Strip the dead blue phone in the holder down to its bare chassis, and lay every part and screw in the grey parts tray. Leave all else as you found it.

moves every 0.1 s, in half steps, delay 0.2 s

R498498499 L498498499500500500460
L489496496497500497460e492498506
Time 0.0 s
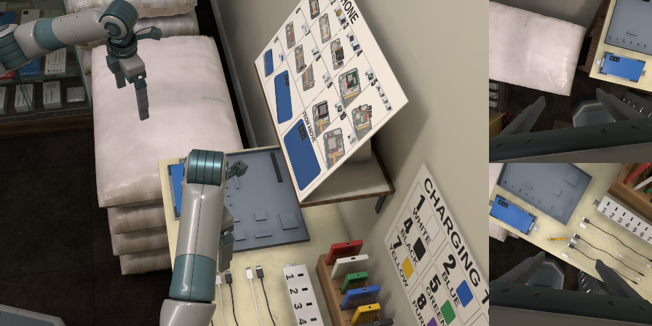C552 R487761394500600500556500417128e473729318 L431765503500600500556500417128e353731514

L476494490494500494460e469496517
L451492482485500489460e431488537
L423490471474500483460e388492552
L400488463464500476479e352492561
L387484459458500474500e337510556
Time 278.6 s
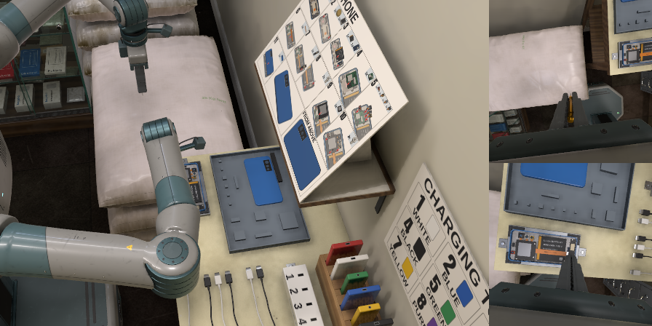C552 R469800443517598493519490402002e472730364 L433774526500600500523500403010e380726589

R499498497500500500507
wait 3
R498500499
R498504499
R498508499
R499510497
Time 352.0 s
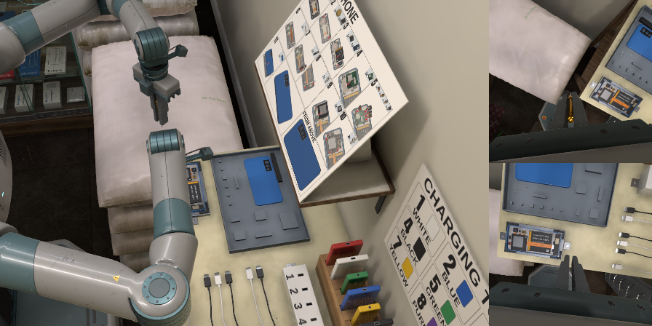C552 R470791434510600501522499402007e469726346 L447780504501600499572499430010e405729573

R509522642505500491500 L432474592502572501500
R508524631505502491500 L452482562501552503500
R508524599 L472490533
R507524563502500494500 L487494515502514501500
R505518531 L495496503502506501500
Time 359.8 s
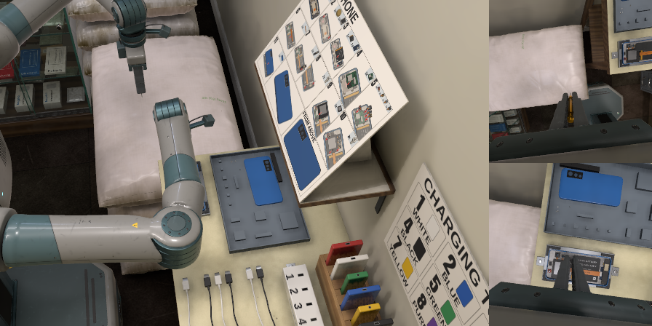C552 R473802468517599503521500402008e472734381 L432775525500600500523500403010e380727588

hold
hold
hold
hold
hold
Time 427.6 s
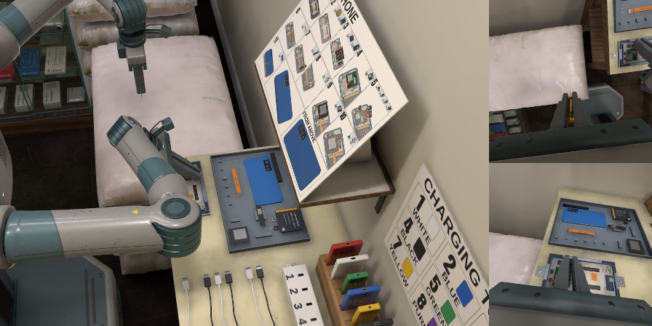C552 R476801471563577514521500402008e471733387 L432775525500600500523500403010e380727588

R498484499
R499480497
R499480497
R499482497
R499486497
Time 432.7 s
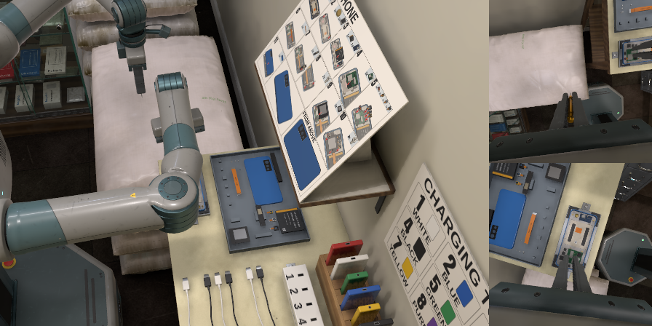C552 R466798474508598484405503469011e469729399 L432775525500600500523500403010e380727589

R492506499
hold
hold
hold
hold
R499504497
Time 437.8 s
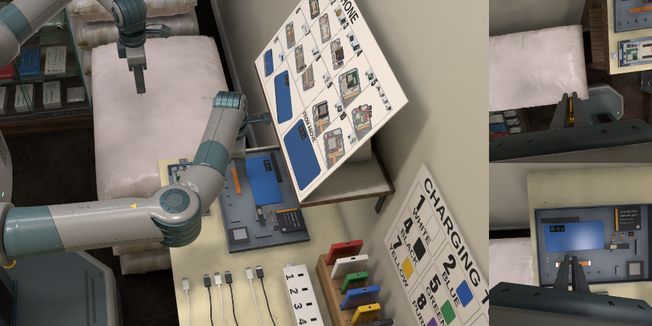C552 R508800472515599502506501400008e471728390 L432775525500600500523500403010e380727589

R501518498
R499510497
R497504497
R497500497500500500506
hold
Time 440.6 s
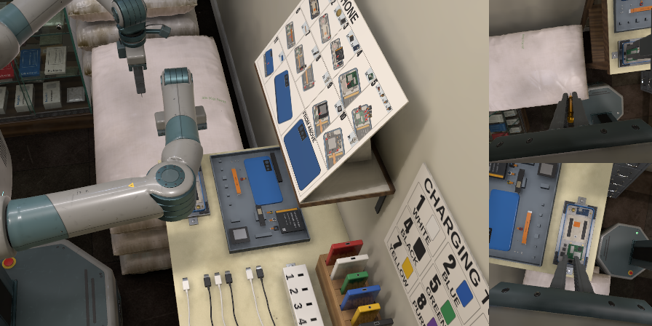C552 R467799477505598480403500476016e467729405 L432775525500600500523500403010e380727588

hold
R499498497
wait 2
R499504497
R499510497
R499514496
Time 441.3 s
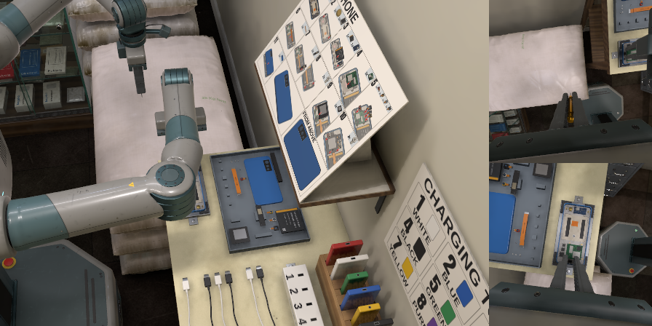C552 R467800477504598479402500479016e467729406 L432775525500600500523500403010e380727589

R501514496
R501510496
R499508496
hold
hold
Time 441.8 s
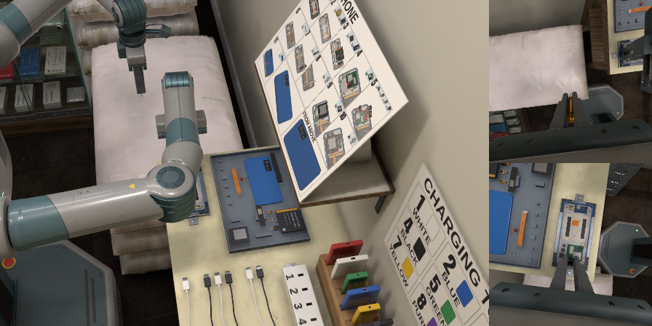C552 R467803477504598479402500479016e467731406 L432775525500600500523500403010e380727589

hold
R499502497500500500496
hold
hold
R497502497500500500497
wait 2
R499500497500500500494
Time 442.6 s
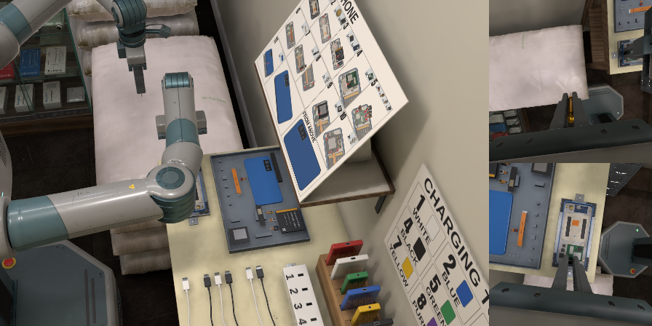C552 R467803477505598480402500479012e467731406 L432775525500600500523500403010e380727588

R499496497500500500494
R499492497
R499484497500500500515
R499498497
R499502497500500500495
hold
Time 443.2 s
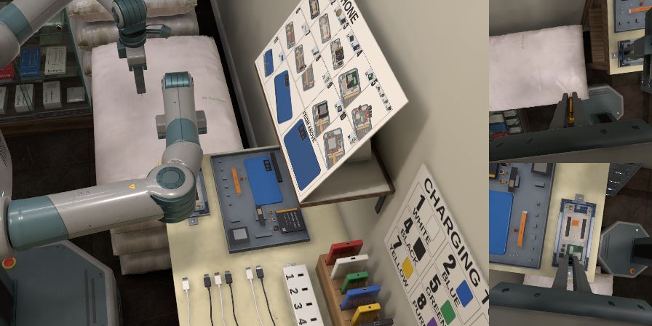C552 R467802477504598480402500479016e467731406 L432775525500600500523500403010e380727588

hold
hold
R499498497
R499496497502500501505
R499494497
R499492496
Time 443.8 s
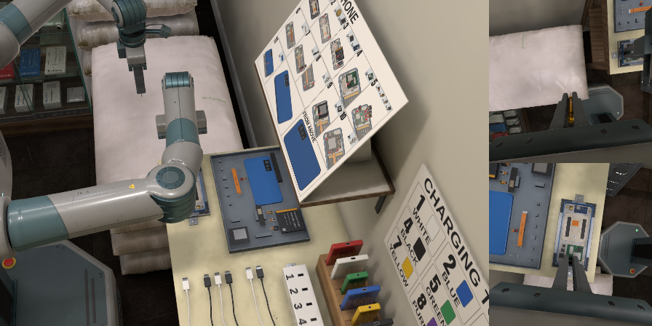C552 R467802477504598479402500479011e467731406 L432775525500600500523500403010e380727588

hold
hold
R499496497
hold
hold
R499502497
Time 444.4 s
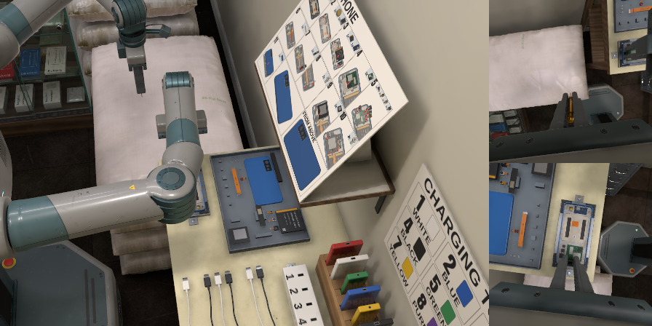C552 R467802477504598480402500479016e467730405 L432775525500600500523500403010e380727589

R499506497
R499510497
R499510497
hold
R499504497
hold
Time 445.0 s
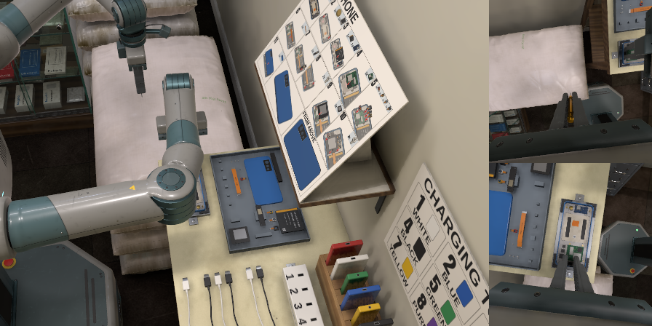C552 R467803476504598480402500479016e467731405 L432775525500600500523500403010e380727589

R499504497500500500495
hold
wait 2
R499504497501500498496
hold
hold
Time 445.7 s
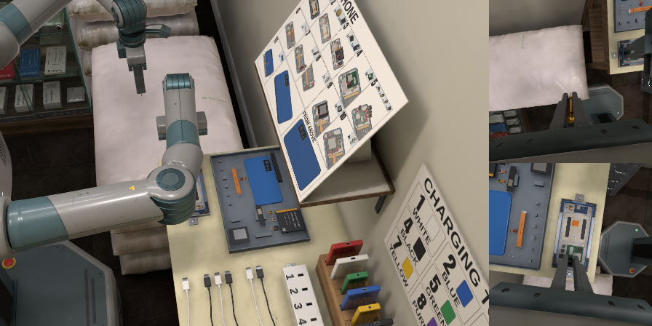C552 R467803476504598480402499479014e467731405 L432775525500600500523500403010e380727588

hold
R499502497
R499500497
R501498498
R501496498
R501492498500500500500
R501490498
R499486496
R499484496
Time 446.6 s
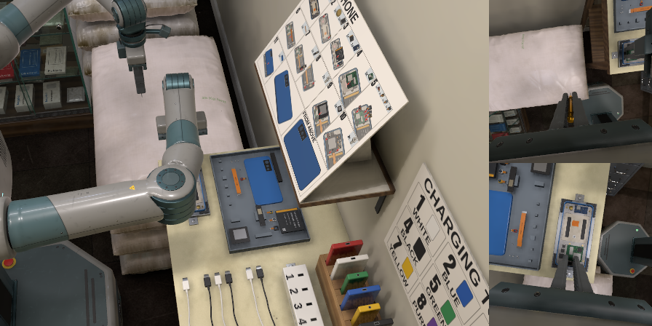C552 R467803476504598480402500479014e467731405 L432775525500600500523500403010e380727588

R499484496
R499498497
hold
hold
hold
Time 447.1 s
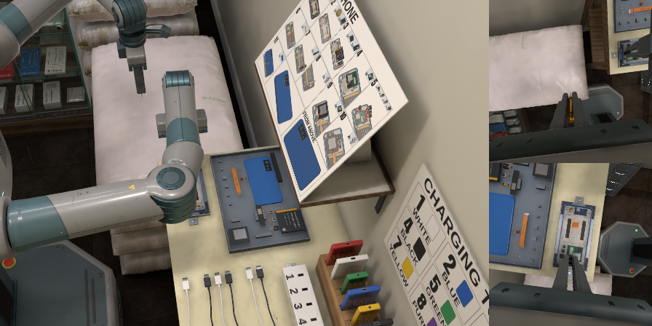C552 R467801476504598480402500479010e468730405 L432775525500600500523500403010e380727588

hold
R498500499506500502505
R498500499510500501500
R498504499510500501500
R499506497
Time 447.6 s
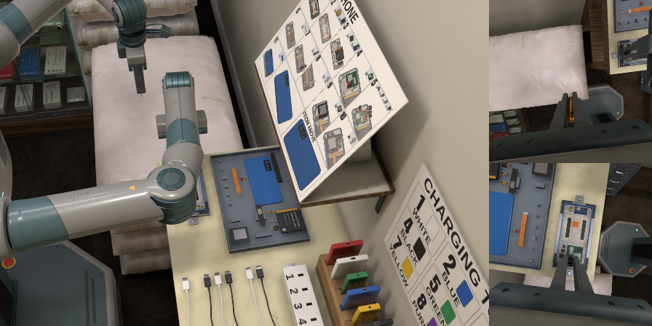C552 R467802476504598481402500479015e468730405 L432775525500600500523500403010e380727589

R498506499
R498504499
hold
hold
R497500497500500500496
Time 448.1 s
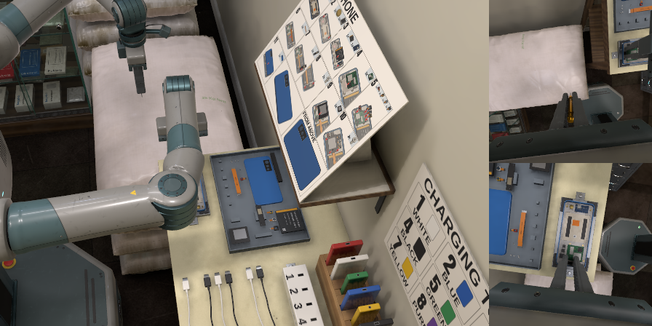C552 R467803477504599485402500479015e468732402 L432775525500600500523500403010e380727588

hold
R499498497500500500497
R499498497
hold
hold
R499496497
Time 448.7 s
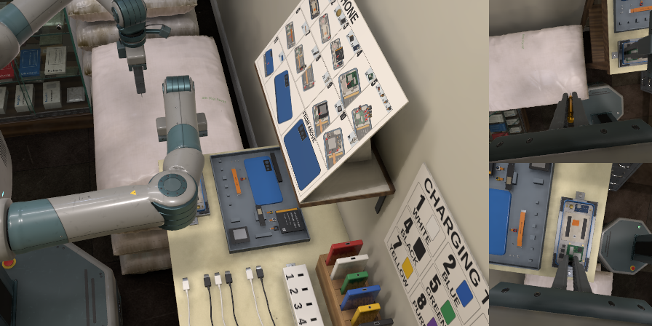C552 R467803477503599485402500479011e468732402 L432775525500600500523500403010e380727588

hold
R499494497
R499494497
R499492497
R499492497
R499488497
R499486497
R499484497
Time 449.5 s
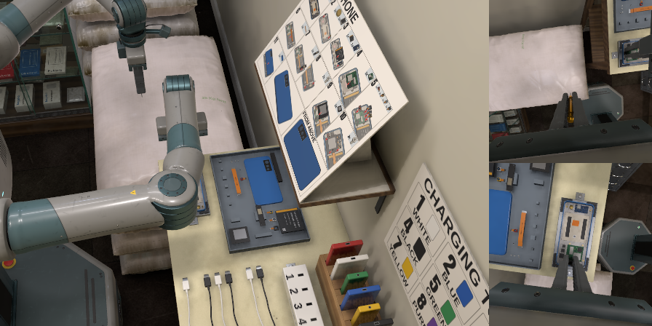C552 R467802477503599485402500479011e468731402 L432775525500600500523500403010e380727589

R499486497
R499488497
hold
hold
hold
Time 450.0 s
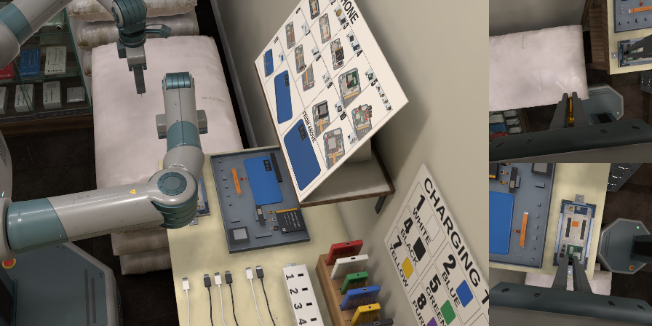C552 R467800476503599485402500479011e468730402 L432775525500600500523500403010e380727588

hold
R510496495502488501500
R524492491504474501500
R549490484504454501500
R568490478506440502500
R580494473504428501500
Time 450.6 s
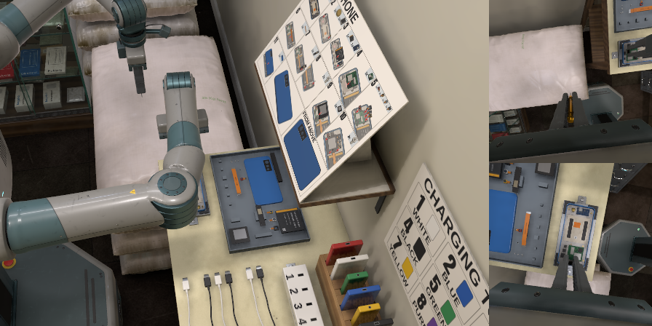C552 R468799476504599485403500474011e469729401 L432775525500600500523500403010e380727588

R585496473504422499500
R587498472503420497500
R588500474503420497500
R586498473501418496500
R586498475502418494500
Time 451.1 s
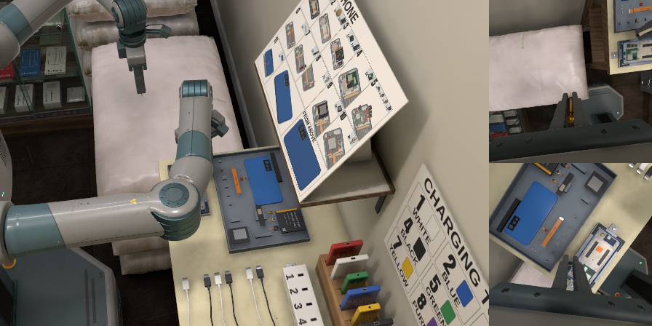C552 R483798472509599491425501433011e471728393 L432775525500600500523500403010e380727589

R584498475500418494500
R581500476499418491500
R576506479497420491500
R567514482497422491500
R549522486497430491500
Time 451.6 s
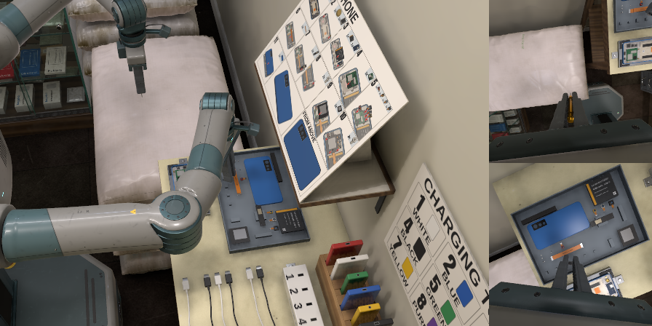C552 R500799467515599498472502404011e472727385 L432775525500600500523500403010e380727589

R532528492497440491500
R514526496498460493500
R505524497499476496500
R501516498
R499510497
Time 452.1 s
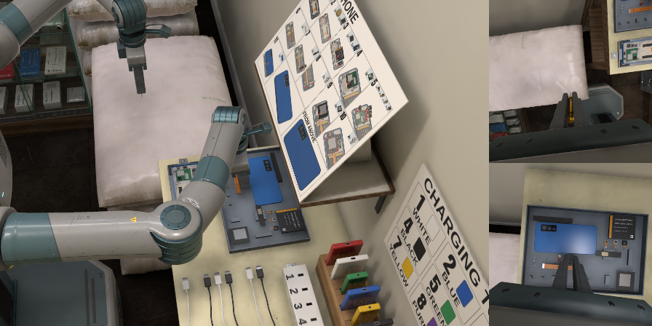C552 R510803465520598504517500401011e472729381 L432775525500600500523500403010e380727589

hold
R498500499500500500506
hold
hold
hold
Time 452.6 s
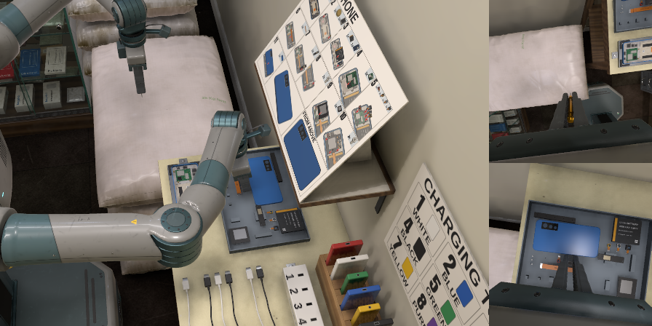C552 R510805465520598505521500402011e472730380 L432775525500600500523500403010e380727589

hold
hold
R490480497
R479466500500500500525
R450454505
R419456509
